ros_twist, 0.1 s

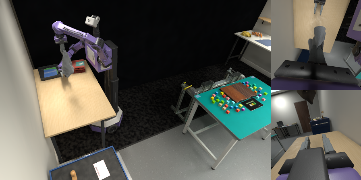R 430 -19 1011, 12 99 8, 99 -12 0, 44. L 436 147 1401, 0 0 -100, -99 12 0, 3. Base. Camera 761 1651 2219, -47 -60 -65, -83 56 8

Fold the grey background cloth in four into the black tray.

right_twist: {linear: {x: 0.000, y: 0.000, z: 0.000}, angular: {x: 0.00, y: 0.00, z: 0.00}}
right_gripper: {position: 0.044}
left_twist: {linear: {x: 0.000, y: 0.000, z: 0.000}, angular: {x: 0.00, y: 0.00, z: 0.00}}
left_gripper: {position: 0.005}
cmd_vel: {linear: {x: 0.000, y: 0.000}, angular: {z: 0.00}}
